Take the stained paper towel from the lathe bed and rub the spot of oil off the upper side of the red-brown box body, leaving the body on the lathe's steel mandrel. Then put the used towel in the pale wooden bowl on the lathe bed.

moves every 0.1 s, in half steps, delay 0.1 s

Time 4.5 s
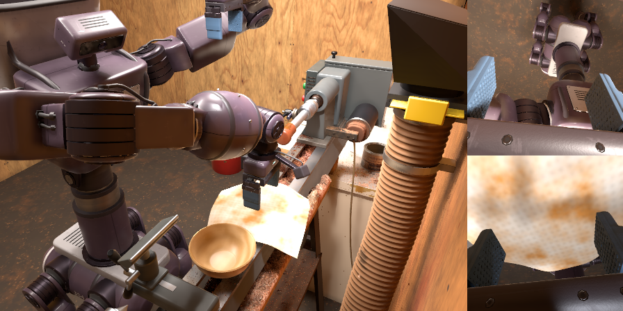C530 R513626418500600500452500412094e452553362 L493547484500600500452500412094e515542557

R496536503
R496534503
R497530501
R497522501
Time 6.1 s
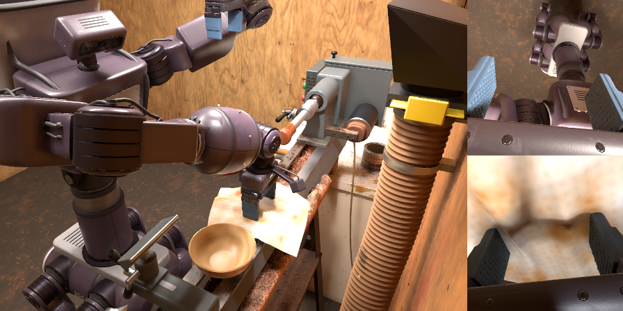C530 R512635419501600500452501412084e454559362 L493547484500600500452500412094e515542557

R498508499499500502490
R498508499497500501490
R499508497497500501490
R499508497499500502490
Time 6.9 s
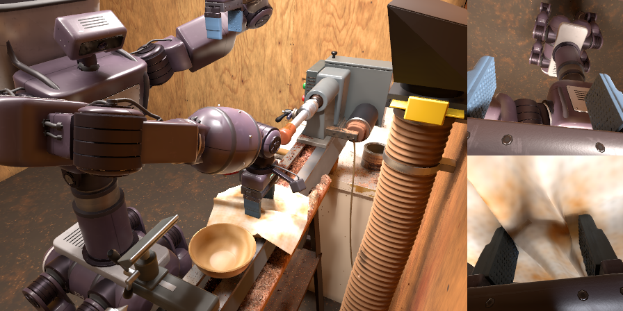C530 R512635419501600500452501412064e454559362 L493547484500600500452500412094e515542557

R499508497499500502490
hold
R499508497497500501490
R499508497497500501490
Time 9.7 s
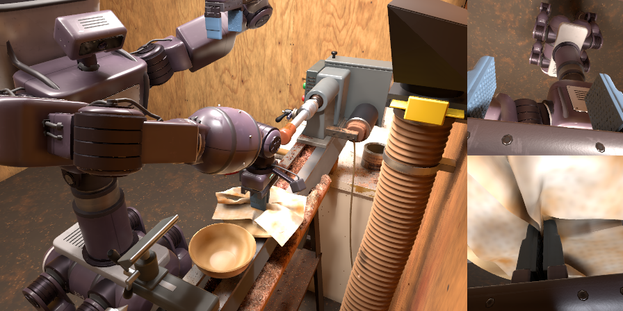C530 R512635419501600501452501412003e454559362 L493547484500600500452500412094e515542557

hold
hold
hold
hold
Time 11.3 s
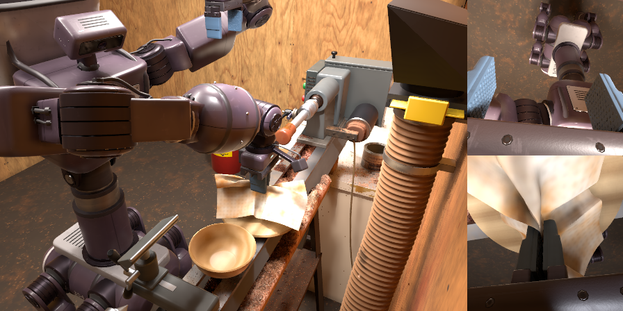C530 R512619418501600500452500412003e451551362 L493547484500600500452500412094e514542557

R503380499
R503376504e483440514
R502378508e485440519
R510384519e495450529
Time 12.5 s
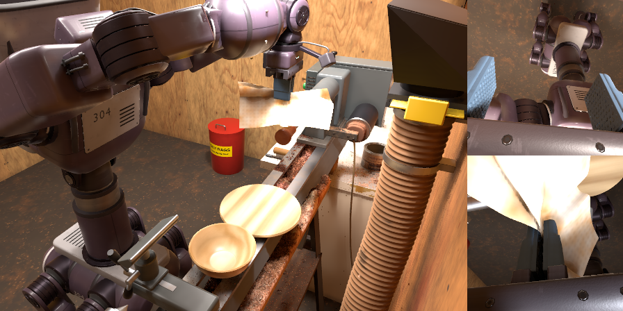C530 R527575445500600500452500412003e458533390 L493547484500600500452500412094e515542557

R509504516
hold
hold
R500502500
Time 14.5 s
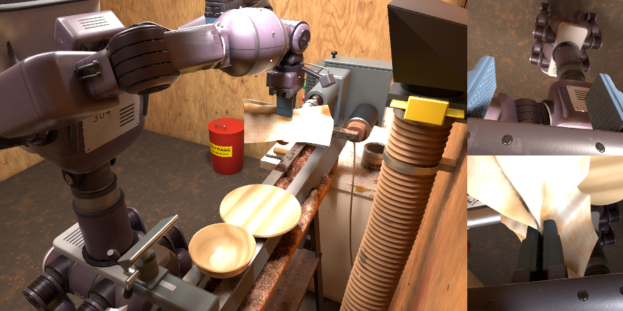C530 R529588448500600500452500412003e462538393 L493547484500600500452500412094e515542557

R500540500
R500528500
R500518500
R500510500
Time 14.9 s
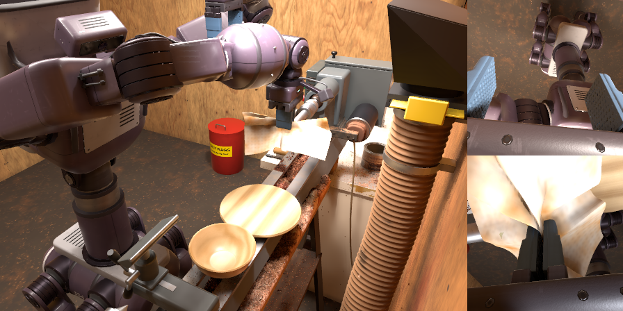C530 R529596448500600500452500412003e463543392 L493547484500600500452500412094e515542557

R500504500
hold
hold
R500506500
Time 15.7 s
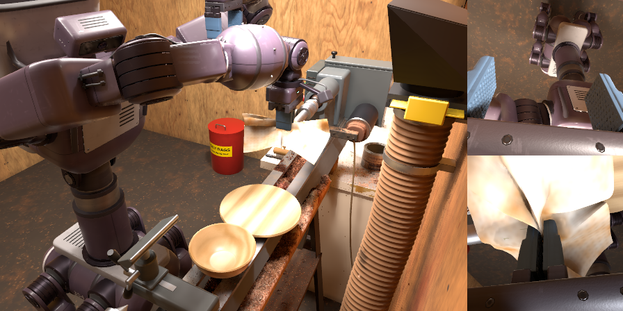C530 R529596448500600500452500412003e464543392 L493547484500600500452500412094e515542557

hold
Re505514496
R500510500e508526490
R500510500500500500500e508534489
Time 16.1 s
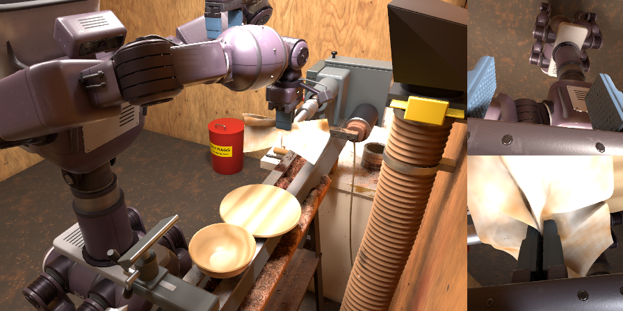C530 R529596448500600500452500412003e464543392 L493547484500600500452500412094e515542557

R504512509497500496500e509528500
R510514519494500490500e509520512
R515516531490500481500
R519516536487500474500
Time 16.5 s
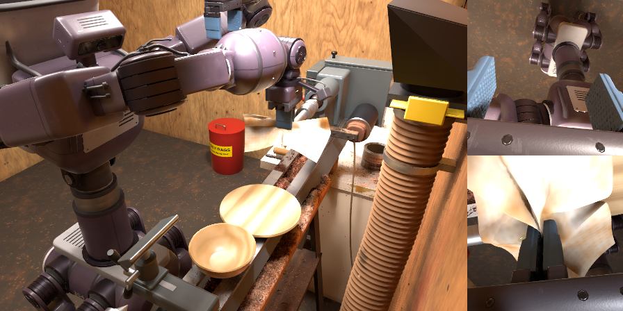C530 R530596450505600497452499412003e465548392 L493547483500600500452500412094e515542557

R521516537485498469500
R521514537486498467500
R513510523487498470500
R502508508488498473500
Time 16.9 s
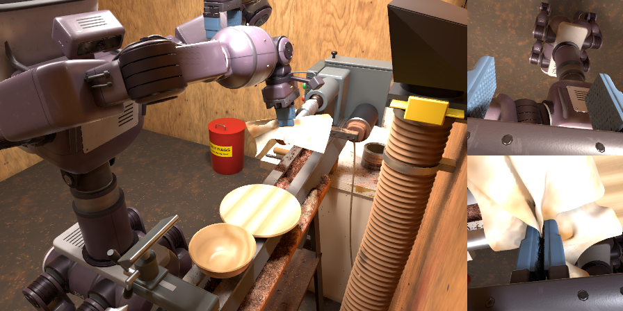C530 R532597454526595483451498413005e465543398 L492547483500600500452500412094e515542557

R496506491494498481490
R488504480
R487502470507500508500
R488500468513500523500
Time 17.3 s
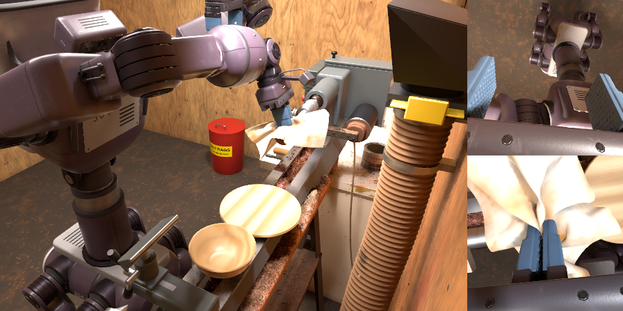C530 R530597453534592482452500412002e463541394 L493547484500600500452500412094e515542557

R495504479516500529500
R502508492517502532500
R509512505517502532500
R514514517517500532500
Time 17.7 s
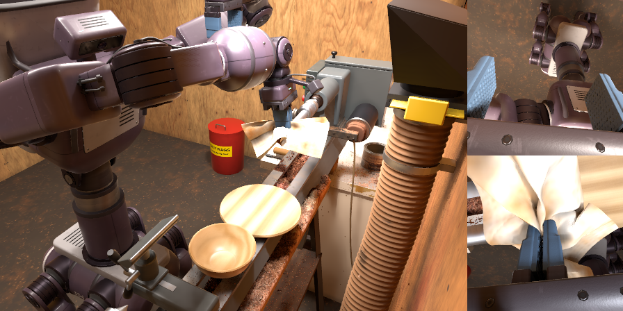C530 R529596450515598492452500412002e463544391 L493547484500600500452500412094e515542557

R516516525517500532500
R518516533519500531500
R516516536520500529500
R515514535520500527500
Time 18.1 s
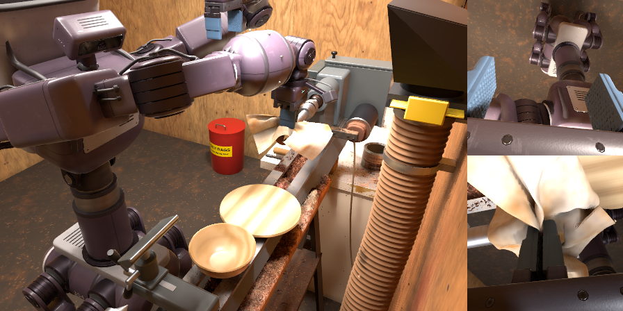C530 R532597453491600503452499412003e468553400 L493547483500600500452500412094e515542557

R510512528519500528500
R505510521520500529500
R500508509518500526500
R493508496514502519500
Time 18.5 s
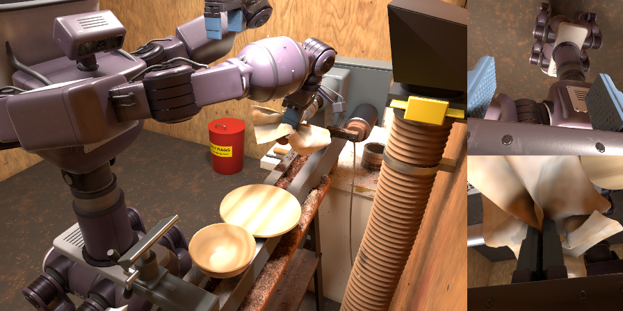C530 R533597454474596513452499412003e470557406 L493547483500600500452500412094e515542557

R489506487509502512500
R485504478
R481504472497500496500
R482504470492500486500
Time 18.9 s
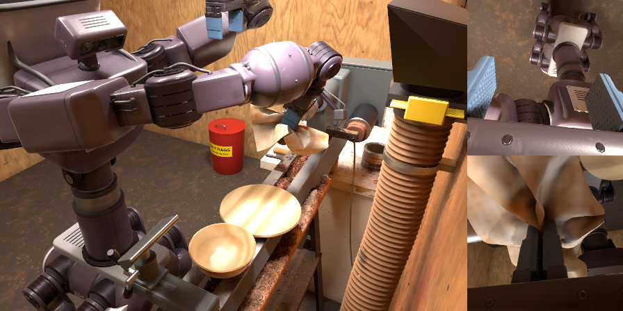C530 R532596452468593518452500412002e470560404 L493547484500600500452500412094e515542557

R489508487487500477500
R499512506483500472500
R508516523483500472500
R516518534485500473500
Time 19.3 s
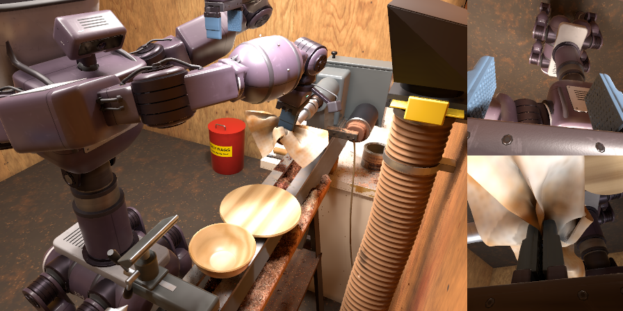C530 R530596451486599507452499412003e468554397 L493547483500600500452500412094e515542557

R520516538488500475500
R523516545494498478500
R525514550499498486500
R524514556
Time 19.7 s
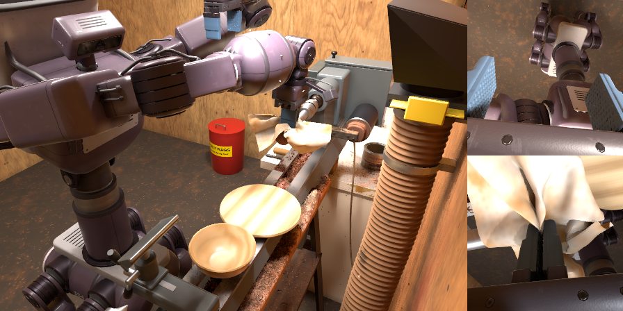C530 R533597454498600498451497413003e468552400 L492547483500600500452500412094e515542557

R519514552
hold
hold
hold
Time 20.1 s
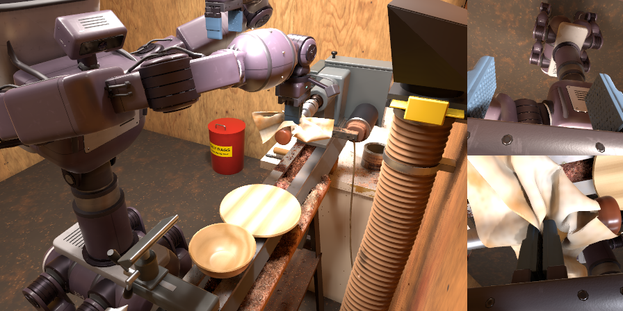C530 R536597460500600499452499412002e469552406 L493547484500600500452500412094e515542557

R498512504
hold
Re505518496
Re507532495
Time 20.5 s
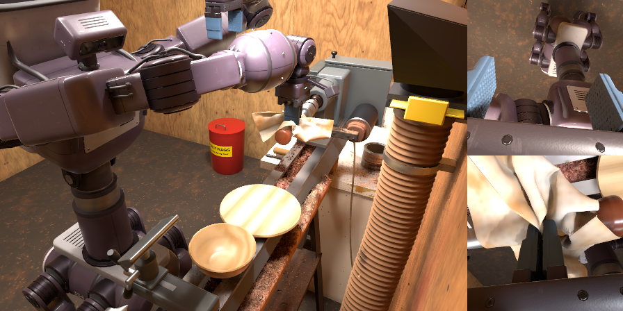C530 R536598461500600500452500412002e469553406 L493547484500600500452500412094e515542557

Re508542493
Re507542495
Re508542498
R499498502
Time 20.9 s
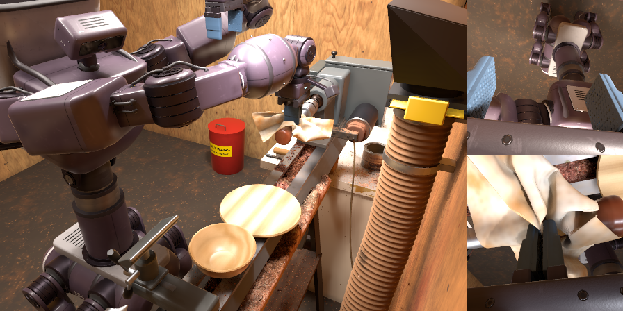C530 R536598461501600500452500412002e470559405 L493547484500600500452500412094e515542557

R499482502
R499456502
R499430502
R497410501e495460518
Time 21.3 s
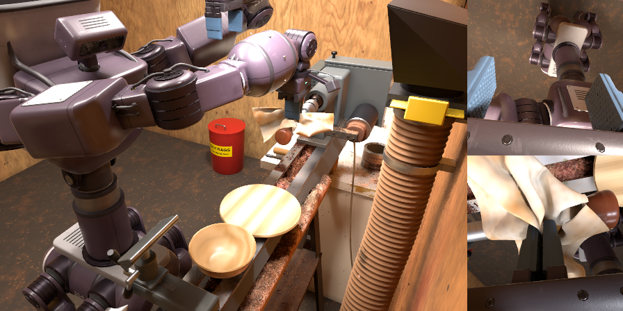C530 R536593460500600499452499412002e471560405 L493547483500600500452500412094e515542557

R495414504e497468519
R495432509503500499500
hold
hold
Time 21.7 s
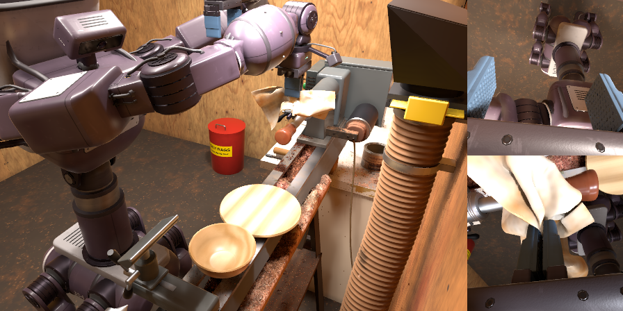C530 R534579461501600499452500412002e469554408 L492546484500600499452500412094e514542557

hold
hold
hold
hold
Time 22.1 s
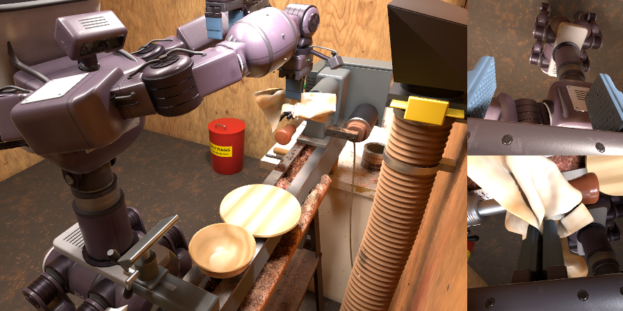C530 R535580460500600500452500412002e470554408 L493547484500600500452500412094e515542557

R503504499
hold
R496496503
hold
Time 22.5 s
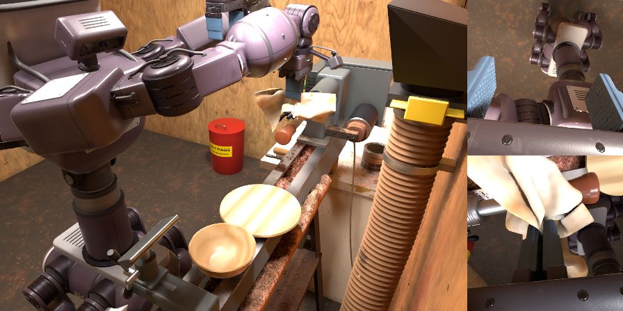C530 R535580460500600500452500412002e470554408 L493547484500600500452500412094e515542557

hold
hold
hold
hold
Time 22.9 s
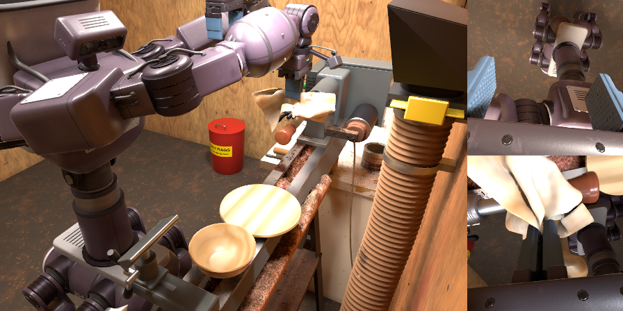C530 R535580460500600500452500412002e470554408 L493547484500600500452500412094e515542557

hold
hold
hold
hold
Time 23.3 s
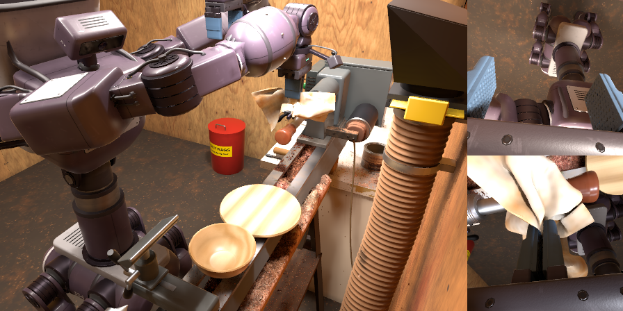C530 R535580461500600500452500412002e470554408 L493547484500600500452500412094e515542557

hold
hold
hold
hold
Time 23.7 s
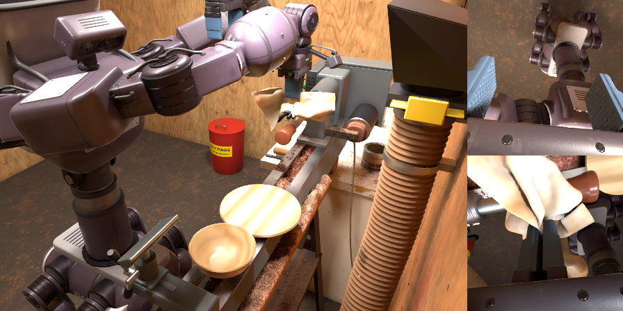C530 R535580461500600500452500412002e470554408 L493547484500600500452500412094e515542557

hold
hold
hold
hold
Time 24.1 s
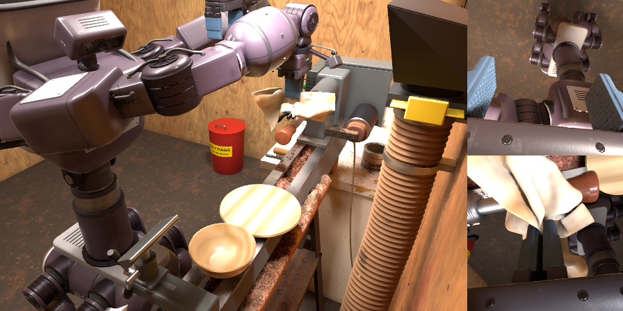C530 R535580461500600500452500412002e470554408 L493547484500600500452500412094e515542557

hold
hold
hold
hold
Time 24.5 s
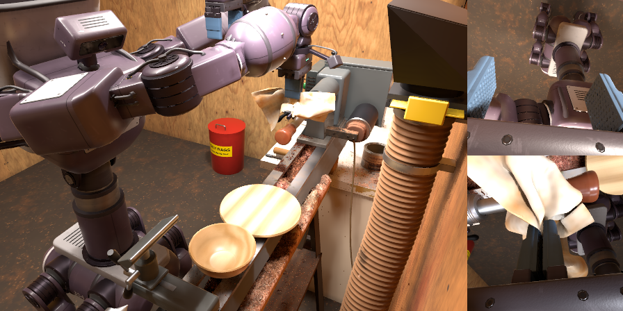C530 R535580461500600500452500412002e470554408 L493547484500600500452500412094e515542557

hold
hold
hold
hold
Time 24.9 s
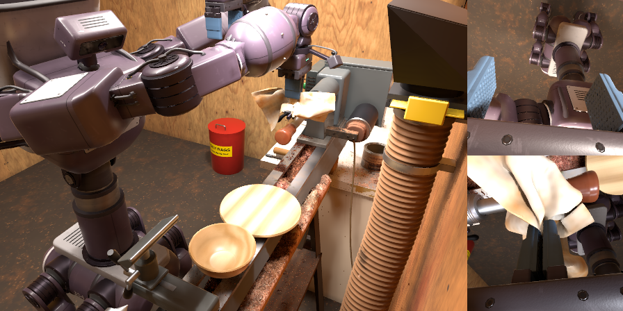C530 R535580461500600500452500412002e470554408 L493547484500600500452500412094e515542557

hold
hold
hold
hold
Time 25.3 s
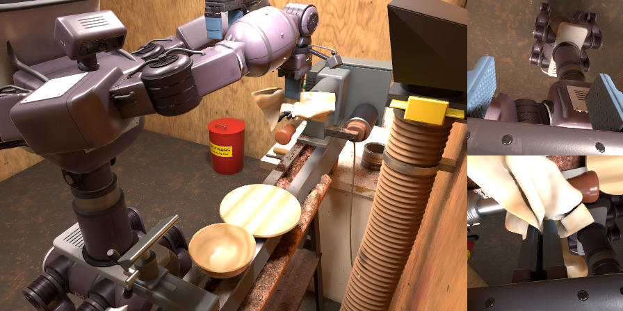C530 R535580461500600500452500412002e470554408 L493547484500600500452500412094e515542557

hold
hold
hold
hold
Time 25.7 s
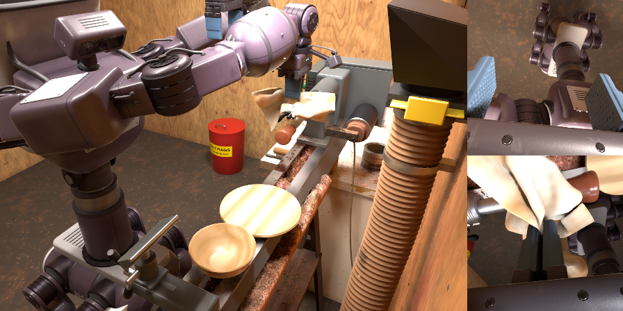C530 R535580461500600500452500412002e470554408 L493547484500600500452500412094e515542557

hold
hold
hold
hold
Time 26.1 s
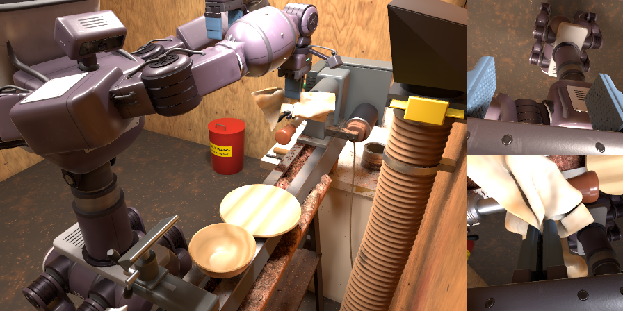C530 R535580461500600500452500412002e470554408 L493547484500600500452500412094e515542557

hold
hold
hold
hold
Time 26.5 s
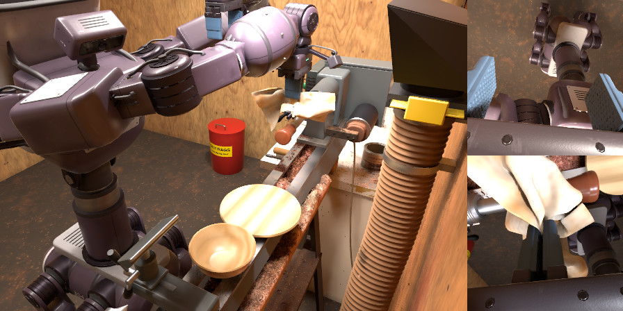C530 R535580461500600500452500412002e470554408 L493547484500600500452500412094e515542557

hold
hold
hold
hold
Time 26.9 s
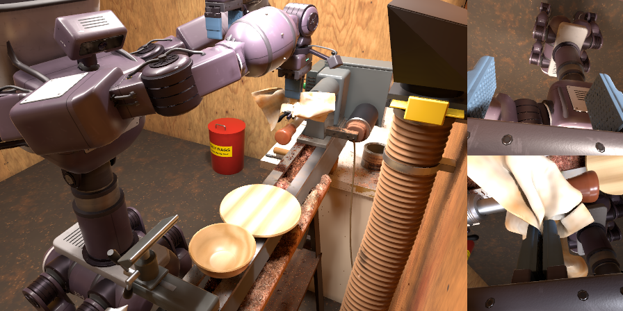C530 R535580461500600500452500412002e470554408 L493547484500600500452500412094e515542557

hold
hold
hold
hold
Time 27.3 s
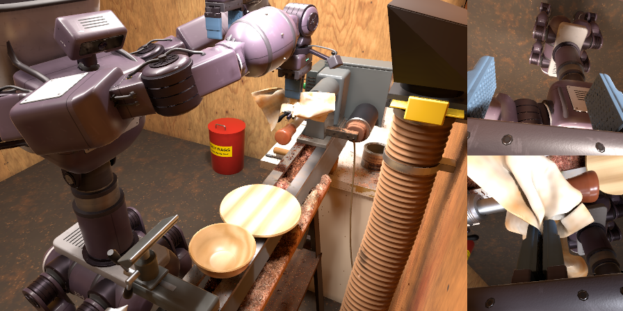C530 R535580461500600500452500412002e470554408 L493547484500600500452500412094e515542557

hold
hold
hold
hold
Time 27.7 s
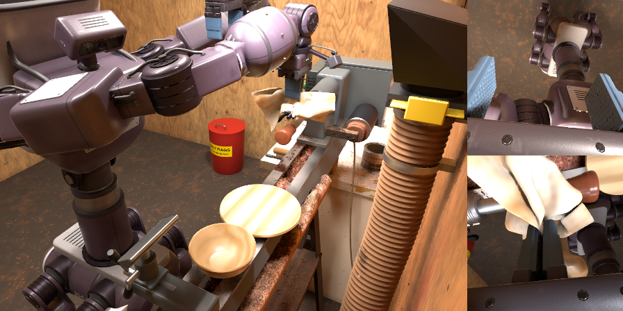C530 R535580461500600500452500412002e470554408 L493547484500600500452500412094e515542557

hold
hold
hold
hold
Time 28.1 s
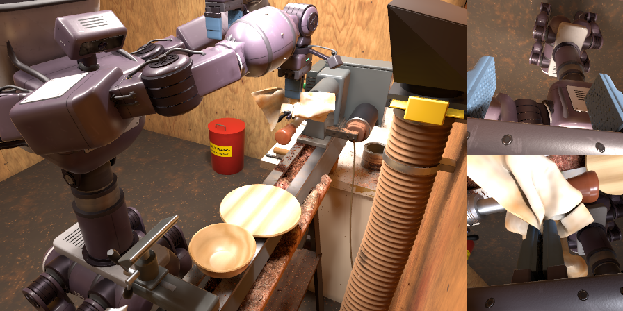C530 R535580461500600500452500412002e470554408 L493547484500600500452500412094e515542557

hold
R493490487
R487482474
R477470455e485474444
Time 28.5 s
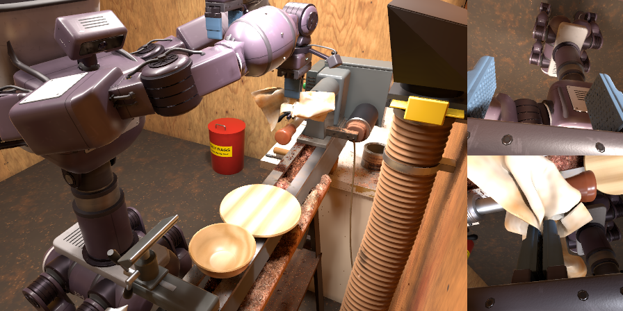C530 R534578458500600500452500412002e469553405 L493547484500600500452500412094e515542557

R470464442e479462434
R462458424e468450416
R456462414499500502500e460458407
R450472404e453454403
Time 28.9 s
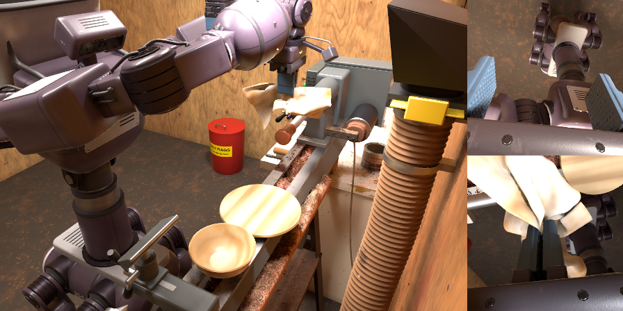C530 R526571445501600499452500412002e463545389 L493547484500600500452500412094e515542557

R449484401498500504500e450468404
R448492399e449482406
R448498400498500504500
R448508400
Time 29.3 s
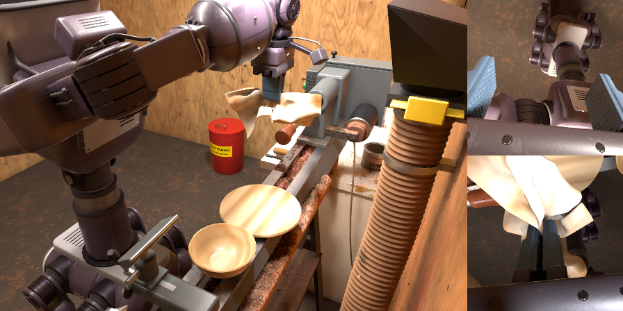C530 R517569427499600498452498412002e456541375 L493547484500600500452500412094e515542557

R448518403496500503500
R452530405
R453538408
R453550410499500502500
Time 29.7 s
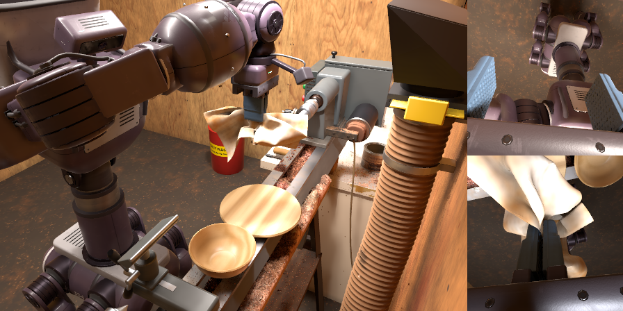C530 R507574408499600496452496412002e444543357 L493547484500600500452500412094e515542557

R454558413496500503500
R458566420e441528440
R459570425e442528448
R464566432499500502500
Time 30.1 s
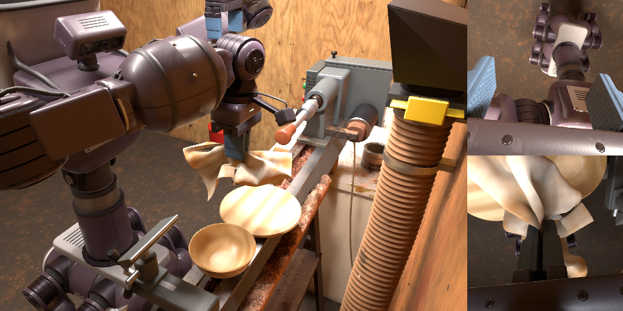C530 R498586391498600495452494412002e432549343 L493547484500600500452500412094e515542557

R467558441
R475546454
R483534465
R492518482
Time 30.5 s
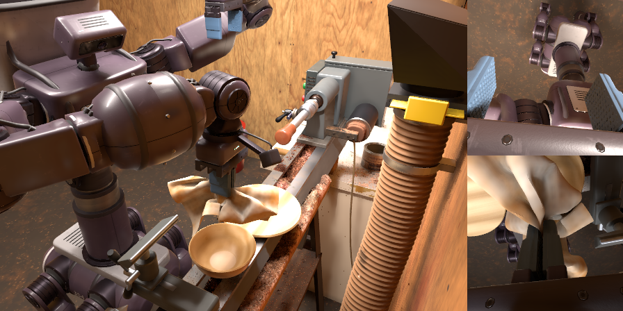C530 R491597379497600494452493412002e421556335 L493547484500600500452500412094e515542557

R497506494
hold
hold
hold
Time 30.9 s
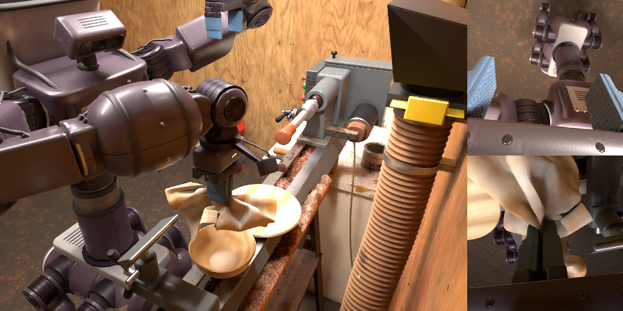C530 R491598378497600494452493412002e420556334 L493547484500600500452500412094e515542557

hold
hold
hold
R502500501
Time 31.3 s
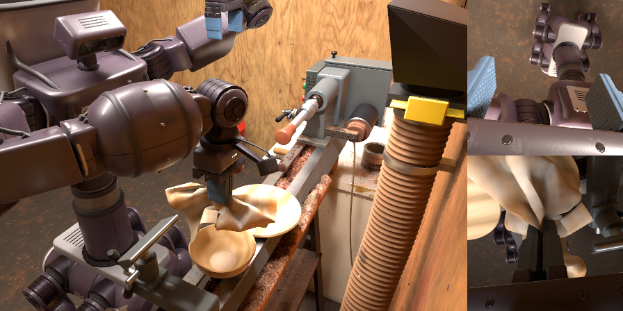C530 R491598379497600494452493412002e420556334 L493547484500600500452500412094e515542557

hold
hold
hold
hold
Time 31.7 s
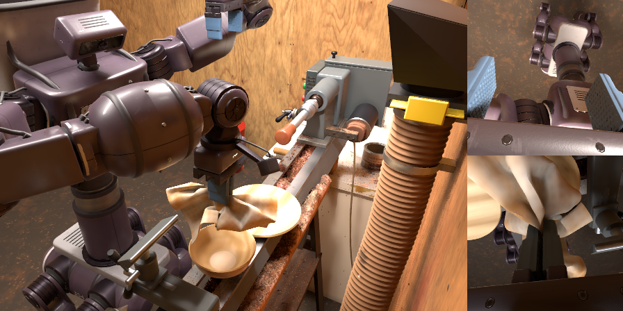C530 R491598379497600494452493412002e421556334 L493547484500600500452500412094e515542557

hold
Re501490503
Re497474505
Re495458509
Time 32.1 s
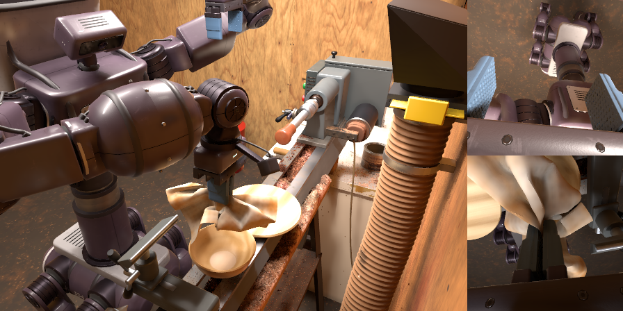C530 R491598379497600494452493412002e421556334 L493547484500600500452500412094e515542557

R500498500498500499500e494454511
Re495452513
Re494452515
R499498497e492454514
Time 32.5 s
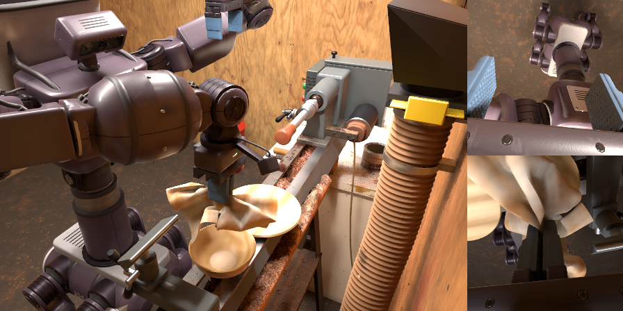C530 R491598379497600493452493412002e420547336 L493547484500600500452500412094e515542557

Re497472510
hold
hold
hold
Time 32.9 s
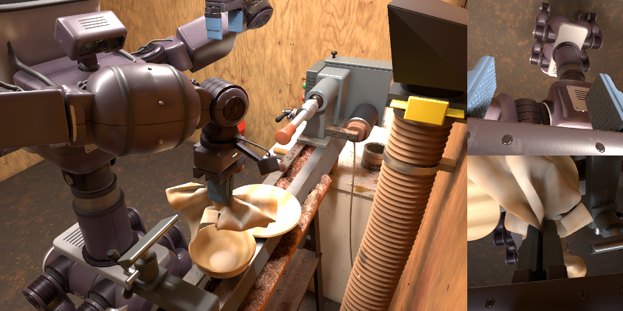C530 R491598378497600493452493412002e419541338 L493547483500600500452500412094e515542557

hold
hold
hold
R500520500
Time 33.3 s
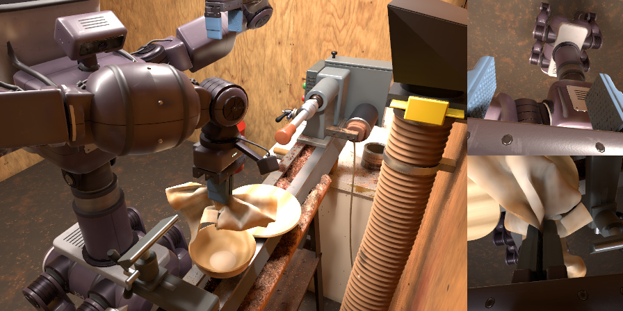C530 R491598379497600493452493412002e419541338 L493547484500600500452500412094e515542557

R499538502
R497556501
R501562498
R498574499e513526498
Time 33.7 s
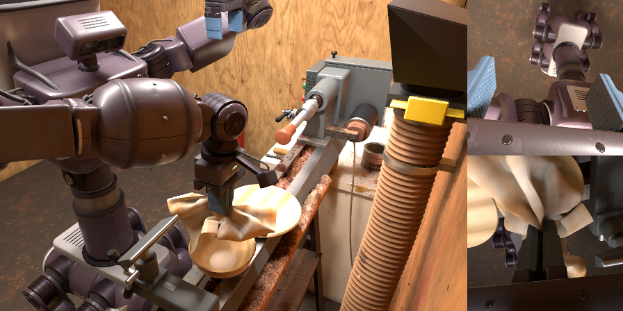C530 R491606379497600494452493413002e420544338 L493547484500600500452500412094e515542557

R499582502
R497582501
R498580499
R499570497
